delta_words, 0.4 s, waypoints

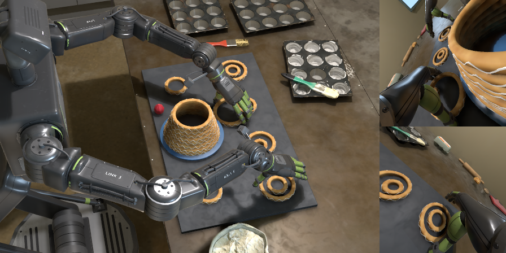R 266 1438 977, 3 100 0, 94 -3 33, 96, tips 15 -24 116, 21 118 116, 4 119 118, -12 119 114, -28 115 94. L 138 1460 1263, 14 99 5, -72 7 69, 96, tips 15 22 119, 21 -110 123, 4 -110 123, -13 -106 122, -28 -102 103. Base. Camera 2288, 0 77 63, 100 0 0

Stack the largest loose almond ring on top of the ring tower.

R right 0 tipaway 0t500499500i500500500m500499500r500500500l500500500 L up 1 tipaway 0t500489502i500509503m500505502r501500500l500503501 B500500500
